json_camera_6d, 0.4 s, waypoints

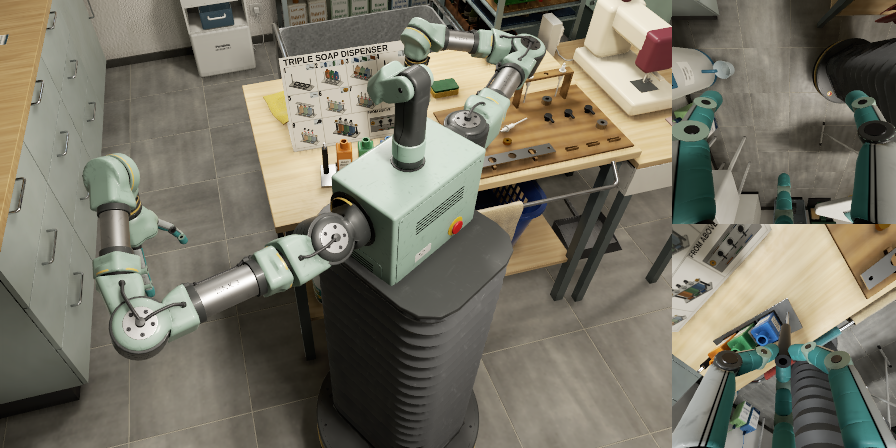R 212 -327 1639, 0 65 76, 55 63 -54, 11, tips 0 -15 146, 12 7 145, -11 5 145. L -392 76 1193, 4 67 74, 73 -53 44, 142, tips 0 82 147, 71 -41 147, -71 -41 147. Base. Camera 1231, -4 -67 -74
{"right": {"position": [0.212, -0.327, 1.639], "rotation": [0.834, -0.415, 0.364, 0.552, 0.632, -0.544], "gripper": 0.011, "thumb": [0.000, -0.015, 0.146], "index": [0.012, 0.007, 0.145], "middle": [-0.011, 0.005, 0.145]}, "left": {"position": [-0.392, 0.076, 1.193], "rotation": [-0.685, -0.517, 0.514, 0.727, -0.528, 0.439], "gripper": 0.142, "thumb": [0.000, 0.082, 0.147], "index": [0.071, -0.041, 0.147], "middle": [-0.071, -0.041, 0.147]}, "base": [0.000, 0.000, 0.000]}

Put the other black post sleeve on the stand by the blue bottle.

{"right": {"position": [0.213, -0.320, 1.644], "rotation": [0.834, -0.413, 0.367, 0.552, 0.630, -0.546], "gripper": 0.000, "thumb": [0.000, 0.001, 0.138], "index": [-0.002, -0.004, 0.136], "middle": [0.004, -0.007, 0.134]}, "left": {"position": [-0.391, 0.075, 1.193], "rotation": [-0.685, -0.516, 0.514, 0.727, -0.528, 0.439], "gripper": 0.142, "thumb": [0.000, 0.082, 0.147], "index": [0.071, -0.041, 0.147], "middle": [-0.071, -0.041, 0.147]}, "base": [0.000, -0.001, 0.000]}
